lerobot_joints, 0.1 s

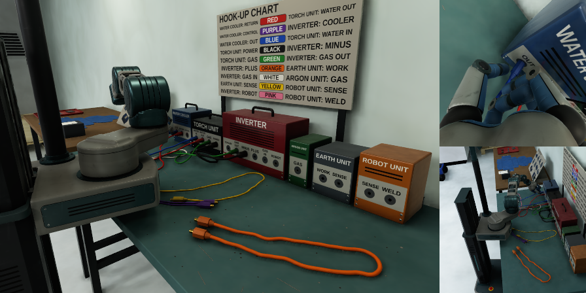R joints -37 -53 74 43 55 37 124, 423 640 62, 66 13 -74, 20 -98 0, 26, tips 0 -22 158, -13 0 129, 0 22 157, 23 0 97. Torso joints 594. Base. Camera -9 -726 391, 45 85 -28, 88 -47 -2
{"j1.pos": -37.2, "j2.pos": -53.0, "j3.pos": 74.2, "j4.pos": 43.1, "j5.pos": 55.3, "j6.pos": 36.9, "j7.pos": 124.2, "grip.pos": 16, "thumb_x.pos": 0.0, "thumb_y.pos": -22.2, "thumb_z.pos": 157.9, "index_x.pos": -13.3, "index_y.pos": 0.0, "index_z.pos": 128.5, "middle_x.pos": 0.0, "middle_y.pos": 22.4, "middle_z.pos": 157.1, "ring_x.pos": 23.3, "ring_y.pos": 0.0, "ring_z.pos": 96.6, "t1.pos": 593.6, "forward.pos": 0.0, "left.pos": 0.0, "turn_left.pos": 0.0}

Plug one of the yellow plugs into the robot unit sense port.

{"j1.pos": -36.0, "j2.pos": -57.3, "j3.pos": 70.2, "j4.pos": 45.8, "j5.pos": 58.3, "j6.pos": 38.9, "j7.pos": 123.6, "grip.pos": 16, "thumb_x.pos": 0.0, "thumb_y.pos": -22.5, "thumb_z.pos": 158.0, "index_x.pos": -13.9, "index_y.pos": 0.0, "index_z.pos": 127.1, "middle_x.pos": 0.0, "middle_y.pos": 22.2, "middle_z.pos": 157.1, "ring_x.pos": 24.0, "ring_y.pos": 0.0, "ring_z.pos": 98.7, "t1.pos": 593.7, "forward.pos": 0.0, "left.pos": 0.0, "turn_left.pos": 0.0}
